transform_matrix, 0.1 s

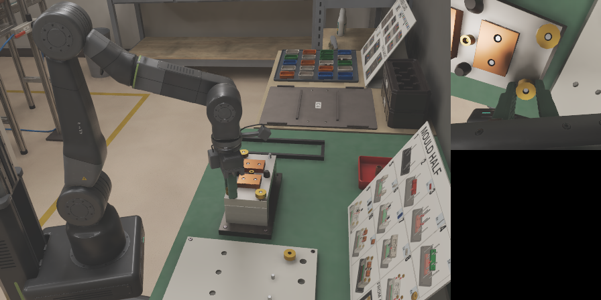R 430 -105 97, 0 0 -100, 10 -100 0, 26. Camera 349 -964 742, 7 85 -53, 99 -13 -7
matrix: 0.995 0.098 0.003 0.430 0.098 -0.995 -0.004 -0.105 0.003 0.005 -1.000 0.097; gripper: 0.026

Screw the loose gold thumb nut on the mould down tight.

matrix: 0.914 -0.405 0.003 0.430 -0.405 -0.914 0.000 -0.105 0.002 -0.001 -1.000 0.097; gripper: 0.000
